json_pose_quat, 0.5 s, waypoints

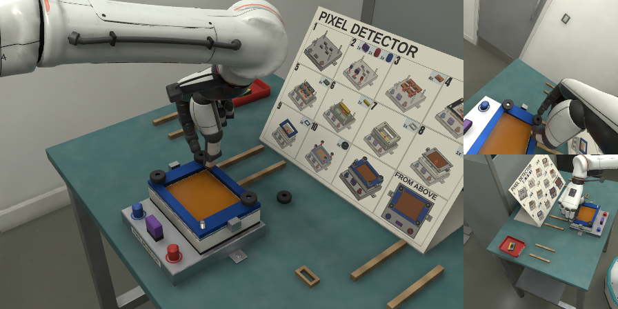R 578 -12 96, 0 0 -100, 34 94 0, 16, tips 21 40 176, 22 93 178, 9 61 105, -14 57 94, -30 55 84. Base. Camera 68 -517 611, 61 52 -59, 64 -77 -2
{"arm": {"position": [0.578, -0.012, 0.096], "rotation": [0.002, 0.172, 0.985, 0.001], "gripper": 0.016, "thumb": [0.021, 0.040, 0.176], "index": [0.022, 0.093, 0.178], "middle": [0.009, 0.061, 0.105], "ring": [-0.014, 0.057, 0.094], "little": [-0.030, 0.055, 0.084]}, "base": [0.000, 0.000, 0.000]}

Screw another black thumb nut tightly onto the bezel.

{"arm": {"position": [0.577, -0.011, 0.096], "gripper": 0.009, "thumb": [0.021, 0.044, 0.176], "index": [0.022, 0.084, 0.177], "middle": [0.008, 0.062, 0.105], "ring": [-0.014, 0.058, 0.093], "little": [-0.030, 0.056, 0.084]}}
